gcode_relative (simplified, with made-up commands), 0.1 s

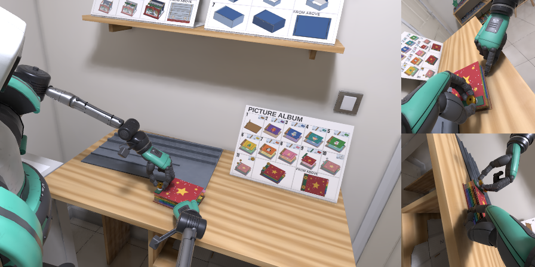R 477 123 0, 40 20 -89, 0 98 22, 0, tips 33 78 94, 28 110 122, 6 40 64, -10 37 59, -22 37 54. L 436 279 66, 3 0 -100, -83 56 -2, 14, tips 16 -32 123, 24 -62 125, 5 -60 125, -10 -41 58, -21 -40 53. Base. Camera 171 -475 679, 42 78 -45, 89 -44 8

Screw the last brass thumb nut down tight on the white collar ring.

T2 G91 G1 X0.0 Y0.0 Z0.0 A-0.1 B-0.2 C-6.6 S0.4
T2 M100 (thumb) -1.7 0.3 0.5
T2 M100 (ring) -1.0 -0.7 -1.5
